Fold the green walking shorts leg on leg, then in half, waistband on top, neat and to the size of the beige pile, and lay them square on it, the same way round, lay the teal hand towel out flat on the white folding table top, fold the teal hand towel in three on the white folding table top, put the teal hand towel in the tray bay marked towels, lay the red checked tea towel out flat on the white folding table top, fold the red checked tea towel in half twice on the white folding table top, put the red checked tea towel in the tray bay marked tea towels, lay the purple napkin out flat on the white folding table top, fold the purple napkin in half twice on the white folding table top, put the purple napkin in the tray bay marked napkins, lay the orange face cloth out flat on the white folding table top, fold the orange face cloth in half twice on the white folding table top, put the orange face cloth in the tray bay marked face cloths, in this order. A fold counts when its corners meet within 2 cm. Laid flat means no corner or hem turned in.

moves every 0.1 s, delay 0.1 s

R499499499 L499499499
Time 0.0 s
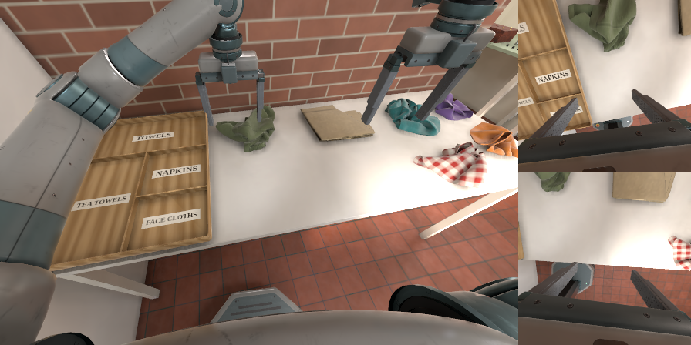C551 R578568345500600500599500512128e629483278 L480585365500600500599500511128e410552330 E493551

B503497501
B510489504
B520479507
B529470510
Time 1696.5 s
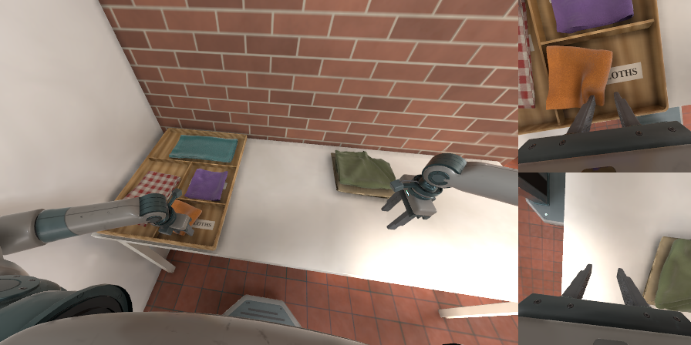C551 R614658326500600500514500599060e659560260 L421690326502599514598501483045e348596280 E508550

hold
L499500499
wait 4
L500500500
L501500500
L502500499
L503500499
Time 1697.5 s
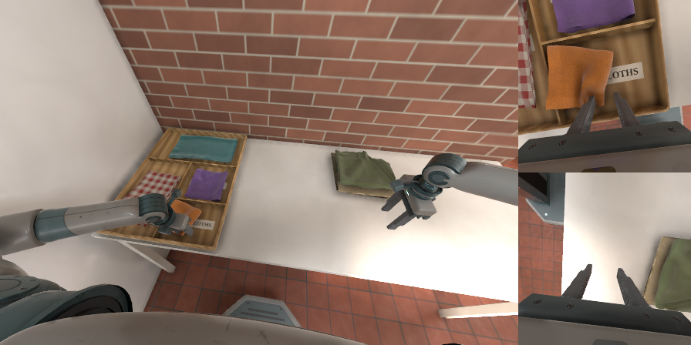C551 R614658326500600500514500599060e659560260 L421690326502599514598501482045e348596280 E508550

L504500498
L506501498
L508501498
L511501498
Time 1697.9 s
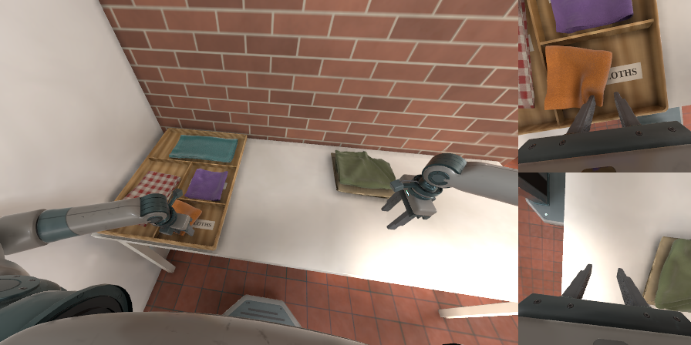C551 R614658326500600500514500599060e659560260 L422690326501599514598501483046e349597280 E508550

L513500498
L516499498
L518498497
L519499497
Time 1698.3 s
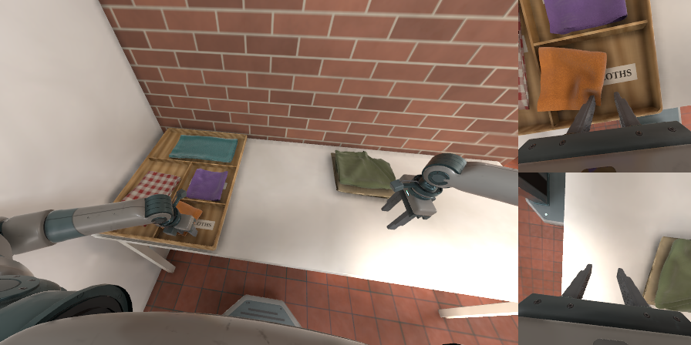C551 R614658326500600500514500599060e659560260 L426690325502599513598501483045e351599282 E508550

L520500496
L518500495
L515500495
L510500496
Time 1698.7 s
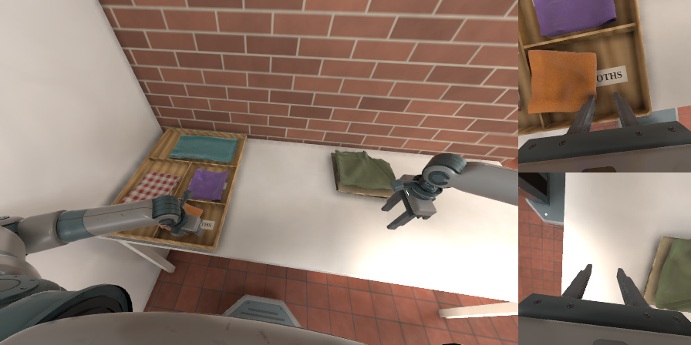C551 R614658326500600500514500599060e659560260 L432690324502599514598501483045e354604284 E508550

hold
hold
hold
hold
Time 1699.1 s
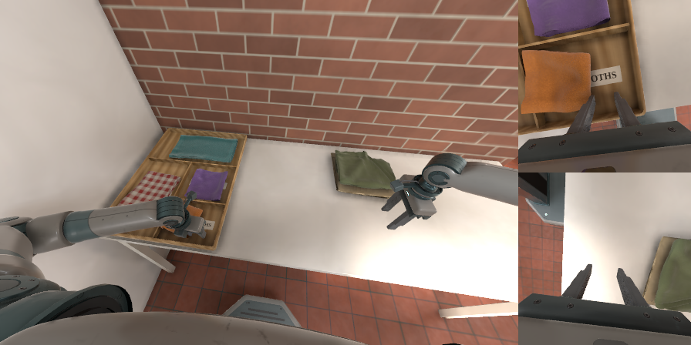C551 R614658326500600500514500599060e659560260 L434690324502599514598501483045e356606284 E508550

L500494499
L501489498
L501483498
L500478498500500500504
L495475499500501500500
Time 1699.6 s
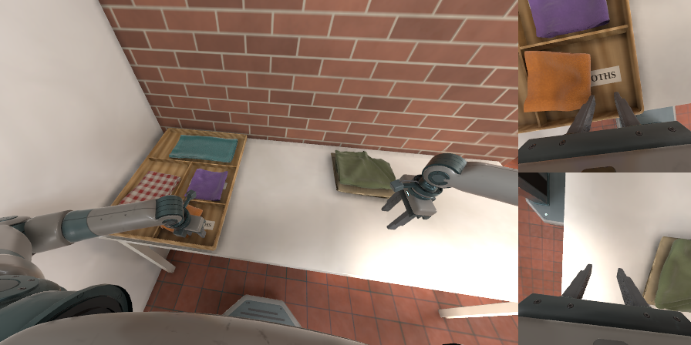C551 R614658326500600500514500599060e659560260 L435687323502599514598501483045e355604285 E508550

L488474501499502500510
L476474505498504501500
L466475508498504501506
L460477510498505501500
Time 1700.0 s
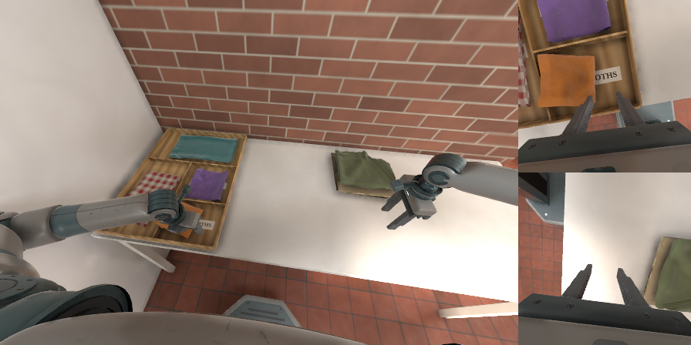C551 R614658326500600500514500599060e659560260 L430679324501599512598501480062e350597284 E508550

L458481509498505500507
L459486509497505500500
L461490510498505501508
L463492511498504501500
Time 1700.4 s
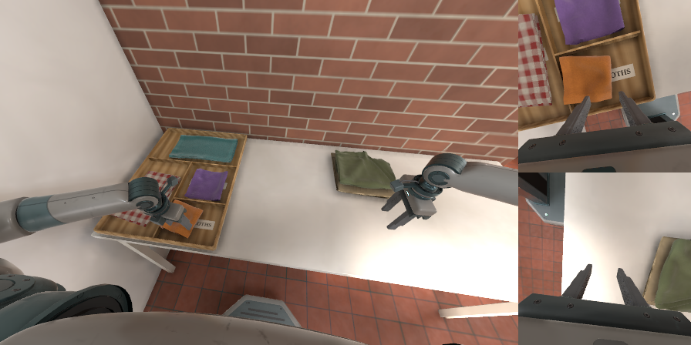C551 R614658326500600500514500599060e659560260 L419674327502599510597501475068e345588281 E508550

L466493511498504501504
L471495510498504501500
L477496508
L485497505
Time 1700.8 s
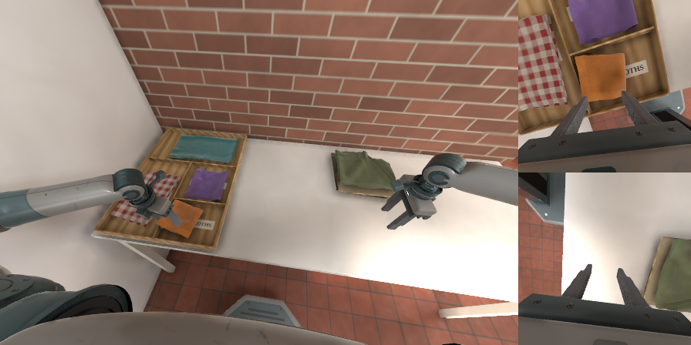C551 R614658326500600500514500599060e659560260 L408672331501600508596501471080e341580278 E508550

hold
L497499500
L499499499500501500500
hold
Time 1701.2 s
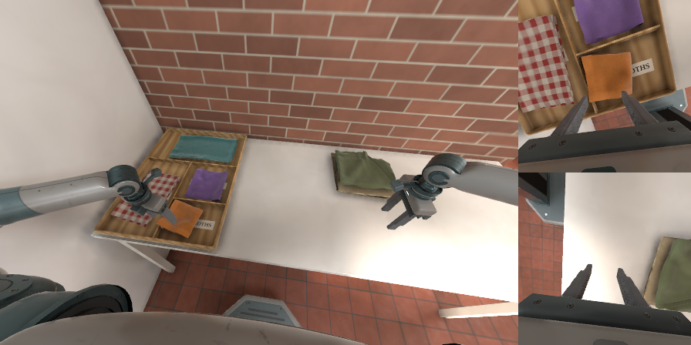C551 R614658326500600500514500599060e659560260 L405672332501600507595501470080e341578277 E508550

hold
L500500499500500500500
L500500499500499500494
L498502499499499497500
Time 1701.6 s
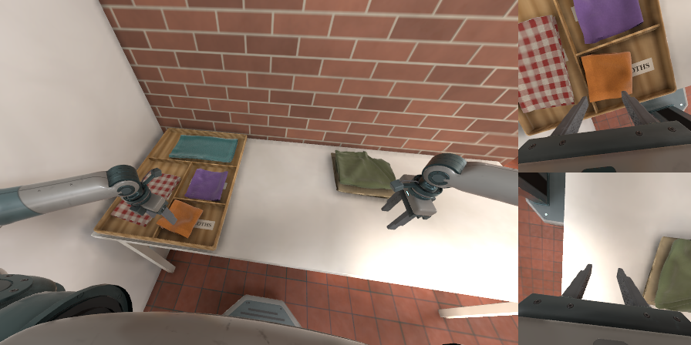C551 R614658326500600500514500599060e659560260 L405672332501600507595501469074e341578277 E508550

L495503500497498493492
L491505500496496489500
L489505500495494485491
L487506499494493483500
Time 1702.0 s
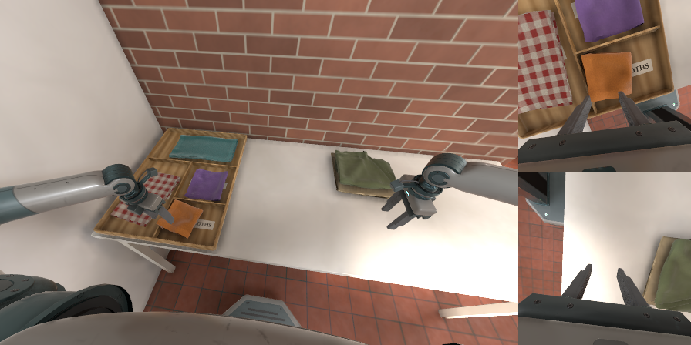C551 R614658326500600500514500599060e659560260 L403673332510599503596491472057e339575274 E508550

L485506499494493482491
L485506501494493481500
L485506502494493481491
L485505504495493481500
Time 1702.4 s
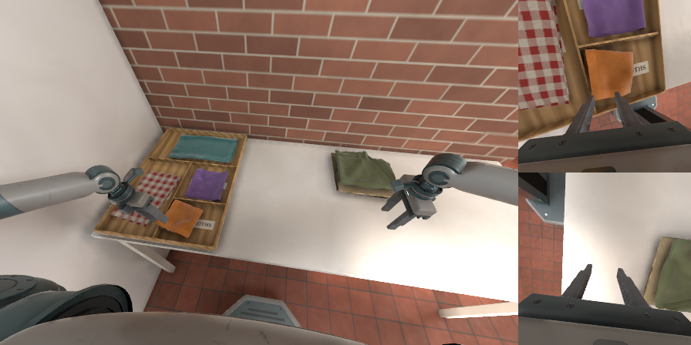C551 R614658326500600500514500599060e659560260 L399675332527596498594473480039e337572271 E508550

L486504504495493482495
L488503503496494485500
L490502502496495488500
hold
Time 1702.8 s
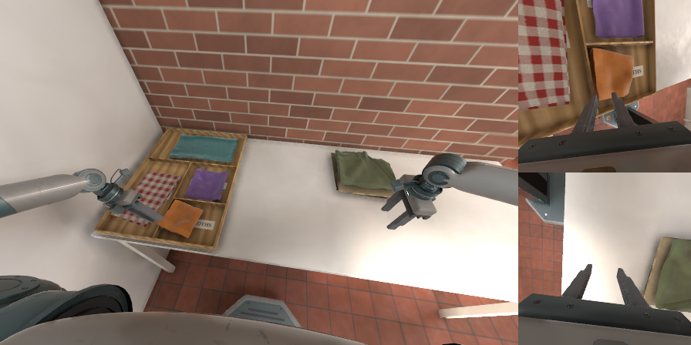C551 R614658326500600500514500599060e659560260 L395677333545589495588455488034e337571270 E508550

L497500500499498496500
hold
hold
hold
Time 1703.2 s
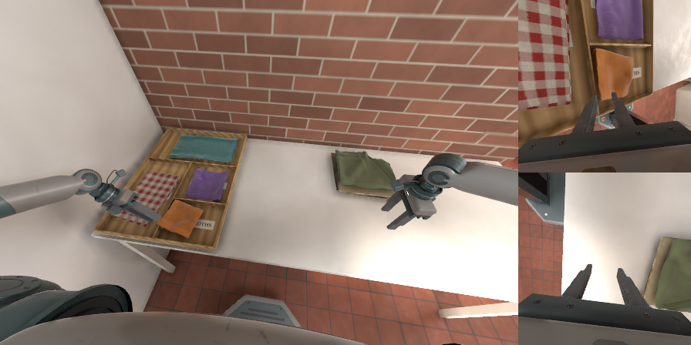C551 R614658326500600500514500599060e659560260 L393677334550587495586450491034e337572269 E508550

hold
L502501499
L503503498
L505507498
L505509498500500500503
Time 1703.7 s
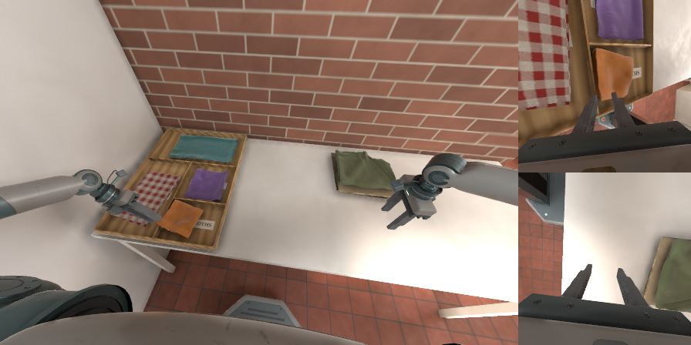C551 R614658326500600500514500599060e659560260 L394678333550587495586450491034e337572270 E508550

L506511498
L506511498e503507506
L504510498500500500495
L503508499
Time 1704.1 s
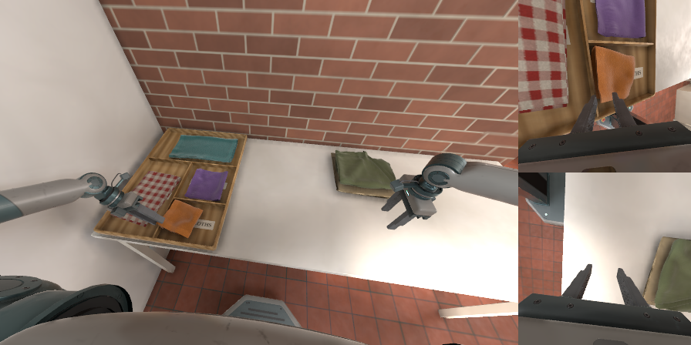C551 R614658326500600500514500599060e659559260 L396682333550587495586450491035e338574270 E508550

hold
hold
hold
hold
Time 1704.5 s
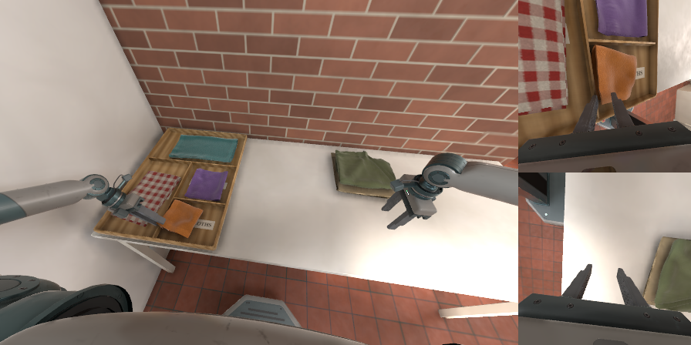C551 R614658326500600500514500599060e659559260 L396683333550587495586450491032e338575271 E508550

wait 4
L501499498
hold
hold
hold
L500499499500500500490
hold
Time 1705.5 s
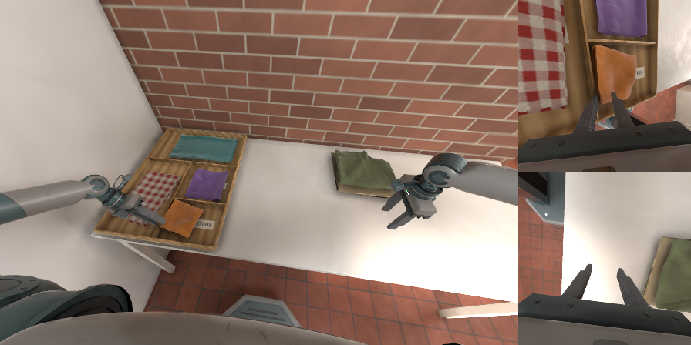C551 R614658326500600500514500599060e659559260 L396683333550587495586450491022e338575271 E508550

hold
hold
L501499499500500500490
hold
L500499499500500500495
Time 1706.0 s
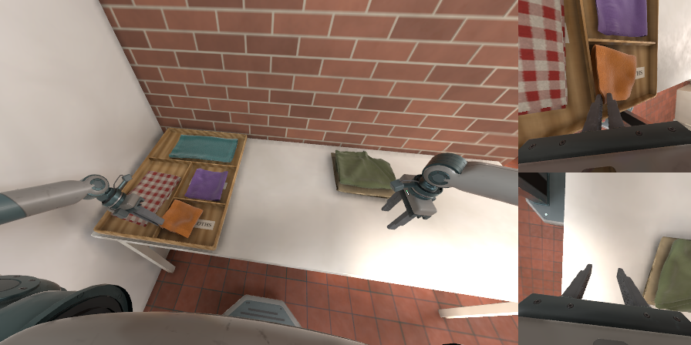C551 R614658326500600500514500599060e659559260 L396683333550587495586450491012e338575271 E508550

hold
L500499499500500500495
hold
hold
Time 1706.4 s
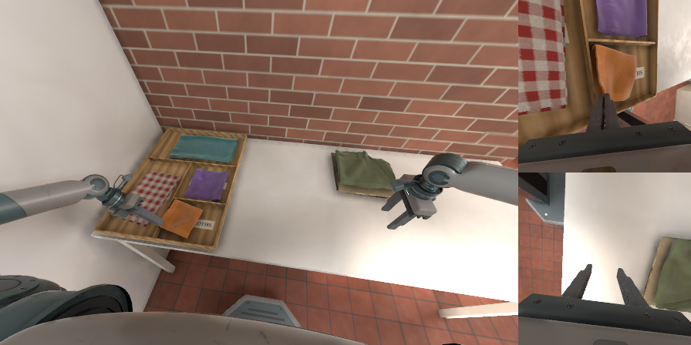C551 R614658326500600500514500599060e659559260 L396683333550587494586450491003e338575271 E508550

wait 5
L501497499501500502500
L501495499501500503500
L501491500501500505500
L502488501501500507500
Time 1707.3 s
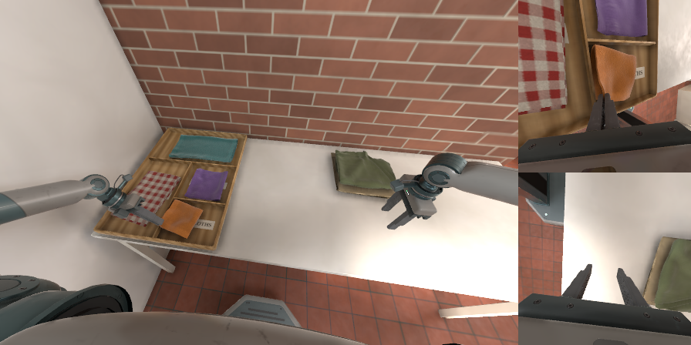C551 R614658326500600500514500599060e659559260 L396683333549587495587451491003e338575271 E508550

L503485502501500508500
L505483502501500509500
L506481502501499511500
L508479502501499512500
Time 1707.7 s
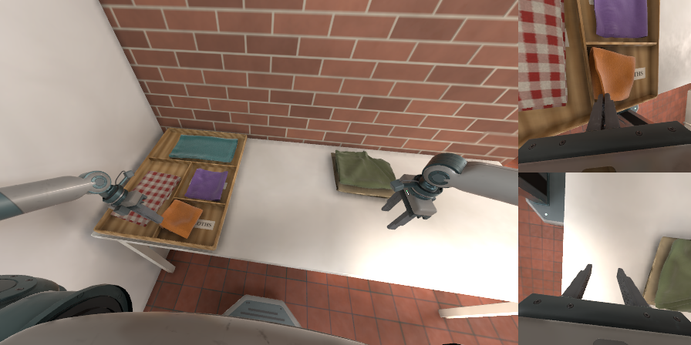C551 R614658326500600500514500599060e659559260 L397679333542591496590458491003e338572271 E508550

L510477504501498513500
L512477505501498513500
L512479504501498512500
L510482503501498510500
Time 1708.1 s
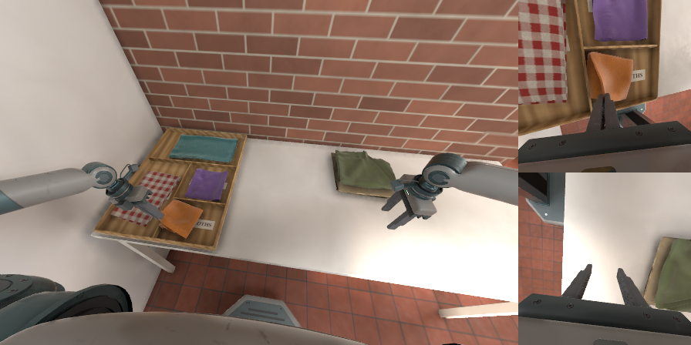C551 R614658326500600500514500599060e659559260 L400672335529596497595470492003e338571272 E508550

L506488501
hold
L501497500
hold
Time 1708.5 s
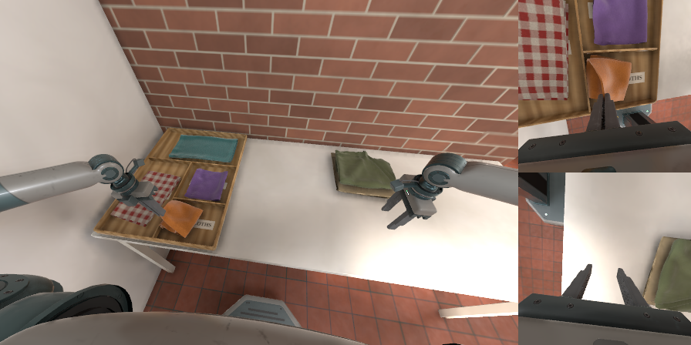C551 R614658326500600500514500599060e659559260 L402668335521598498598479493003e338572274 E508550

hold
hold
L504493499501503502500
L508486498501506504500
L513477498502509507500
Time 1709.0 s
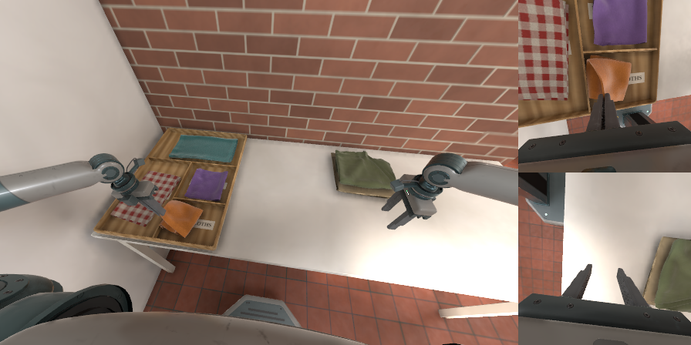C551 R614658326500600500514500599060e659559260 L403668336521598498598479493003e339572275 E508550

L515471499502512508500
L517467500502514509500
L516465500502515509500
L517465500502515509500
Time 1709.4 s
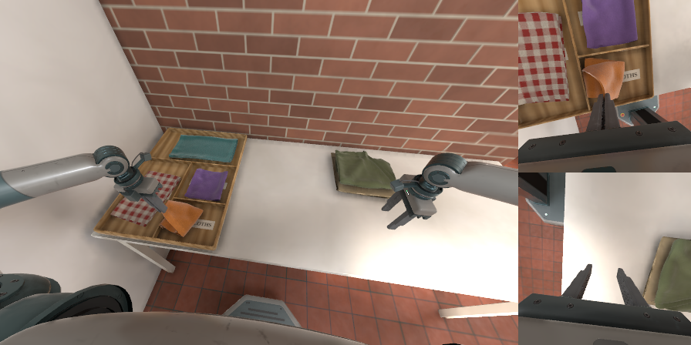C551 R614658326500600500514500599060e659559260 L407660336513599499597487481003e340573278 E508550

L516464500502515509500
L516463500502516508500
L516463499501517507500
L517463498501518505500
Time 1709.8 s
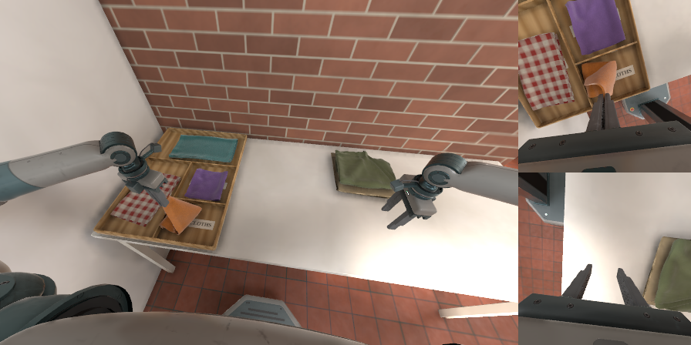C551 R614658326500600500514500599060e659559260 L412649336504600499594496466003e343575284 E508550

L518463498500519503500
L520464499500519501500
L521464499500520500500
L520464499500520500500e512494523
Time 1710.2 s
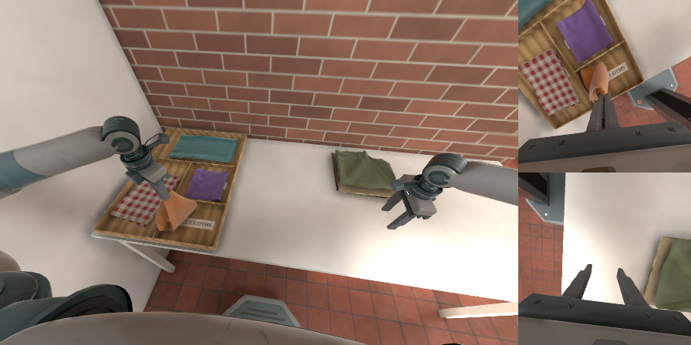C551 R614658325500600500514500599060e659559260 L418638336500600500585500448003e346575291 E508550

L519464499500520500500
L516468499500517500500
L513475498500514500500
L508484498500509500500
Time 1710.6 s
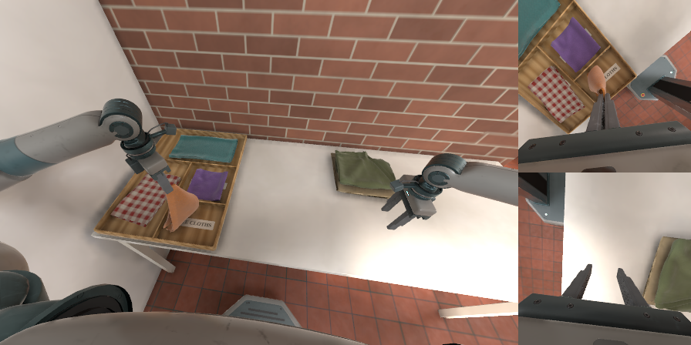C551 R614659325500600500514500599060e659560260 L424626336500600500571500430003e350573299 E508550

hold
hold
hold
hold
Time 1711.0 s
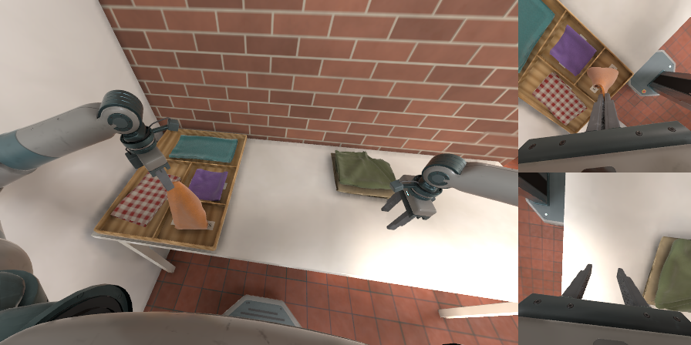C551 R614659325500600500514500599060e659560260 L426624336500600500567500426003e351573300 E508550

hold
hold
hold
hold
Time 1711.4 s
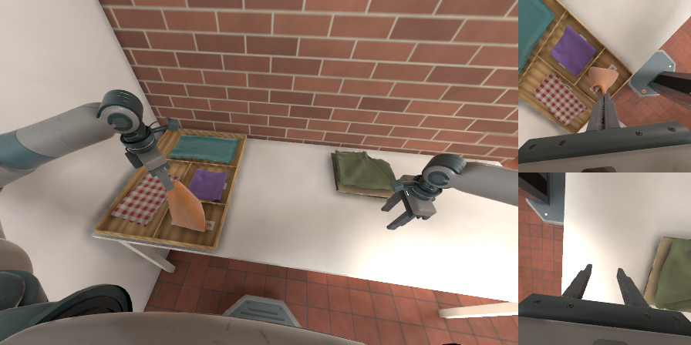C551 R614659325500600500514500599060e659560260 L426624336500600500567500426003e351573300 E508550

hold
hold
hold
hold
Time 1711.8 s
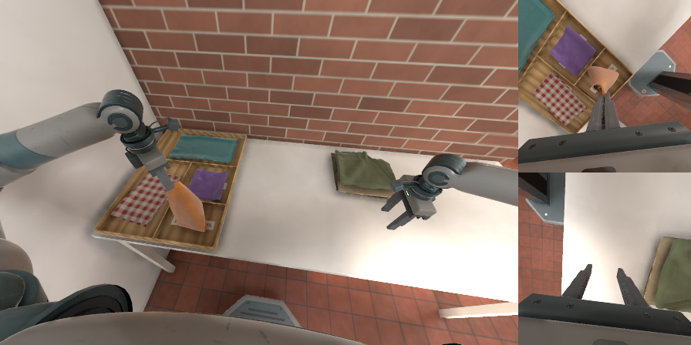C551 R614659325500600500514500599060e659560260 L426624336500600500567500426003e351573300 E508550

hold
hold
hold
L502492499500504500500
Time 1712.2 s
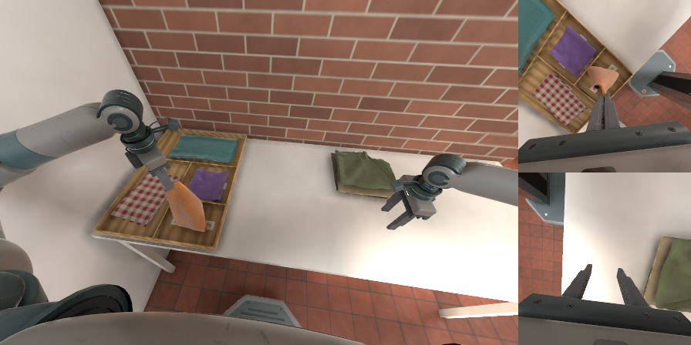C551 R614659325500600500514500599060e659560260 L426624336500600500567500426003e351573300 E508550

L505484499500508500500
L509473499500514500500
L512466498500517500500e509481518
L514463499500520500500e509471520
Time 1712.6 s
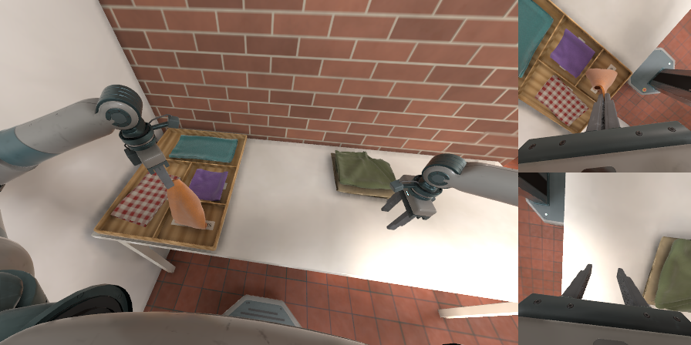C551 R614659325500600500514500599060e659560260 L427620336500600500562500422003e352572302 E508550

L516463499499520500500e510469521
L517465499499520500500e512471521
L518465500499520500500e513471521
L520465500500519500500e516468522
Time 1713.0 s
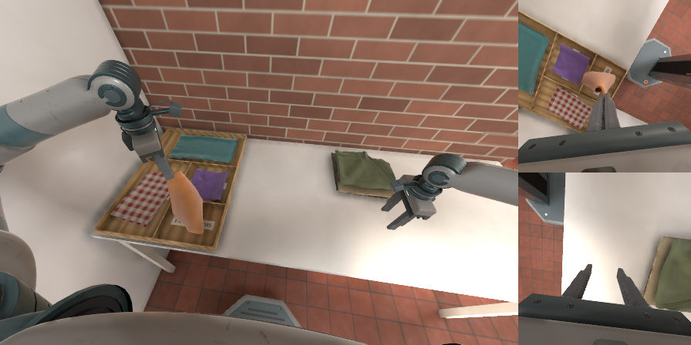C551 R614659325500600500514500599060e659560260 L432609336500600500544500410003e355563308 E508550

Re499501503 L522464500500517500500e516463521
L525463501500516499500e519462521
L526462503500515499500e522461521
L528465503500515499500e524463521
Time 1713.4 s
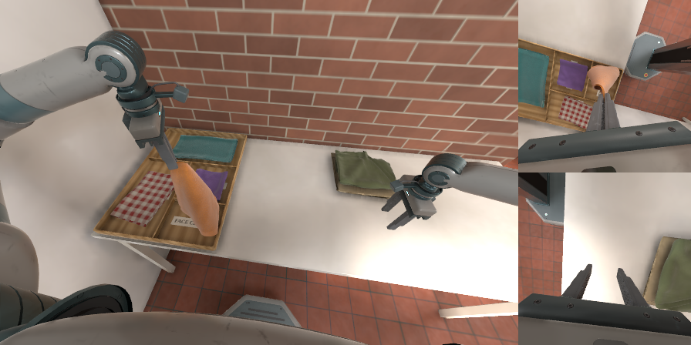C551 R614658325500600500514500599060e659559260 L440596336500600500524500403003e361549316 E508550

L529471503500514500500e526470522
L531478501500513500500
L534485499500511500500
L536489499500509499500e531484523
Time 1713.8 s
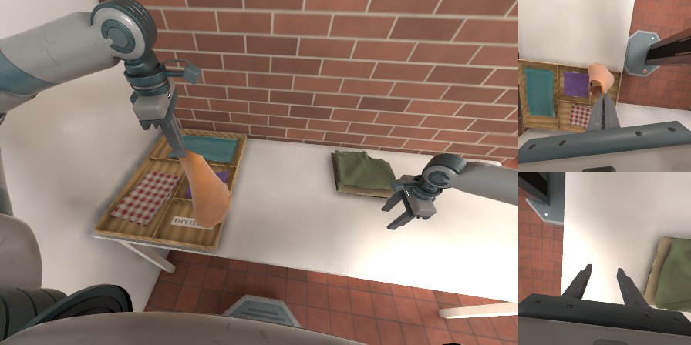C551 R614658325500600500514500599060e659559260 L449587338500600500510500400003e370541323 E508550

L537493499500508499500e532480521
L538494500500507499500e533481520
L540495500501507499500
L540495500501507500500
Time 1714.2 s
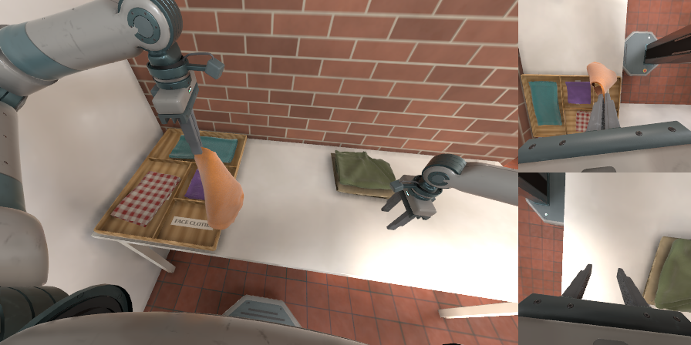C551 R614659325500600500514500599060e659559260 L461586338500600499501499400003e380535330 E508550

L540495499500506500500
L540497498500506500500
L540498498500506499500
L539499497500506499500
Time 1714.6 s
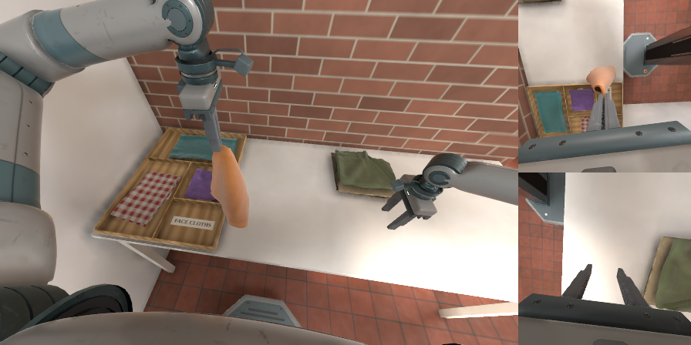C551 R614658325500600500514500599060e659559260 L472584338499600500495500400003e389533335 E508550

L539500497500506499500
L538500497501505499500
L539500497501504500500
L539500497501504500500e540495512
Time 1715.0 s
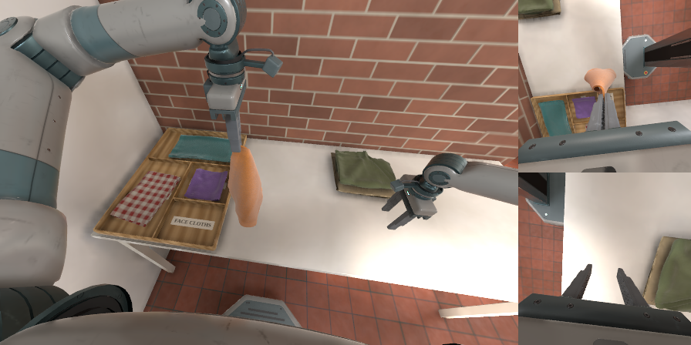C551 R614658325500600500514500599060e658559260 L486584337500600500489500401003e404532341 E508550

L540501496500504500500e541495511
L540502496500504499500
L539502495
L533502496500503499500
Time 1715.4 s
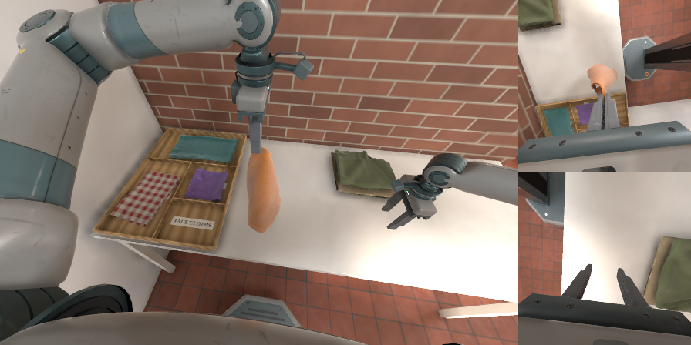C551 R613658325500600500514500599060e658559260 L497585337499600500485500401003e414531344 E508550

L525502497
L515501498
hold
hold
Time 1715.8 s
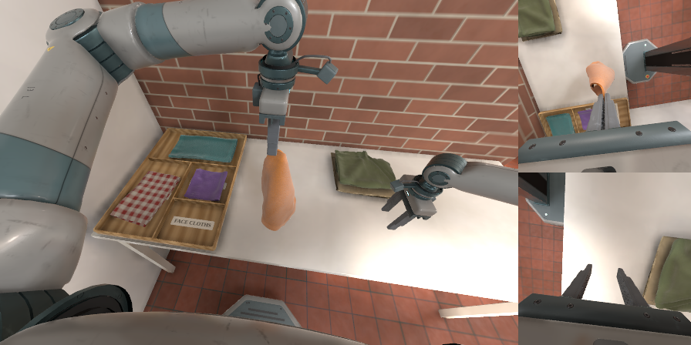C551 R613658325500600500514500599060e658559260 L507586336500600500483500401003e423531345 E508550

hold
hold
hold
hold
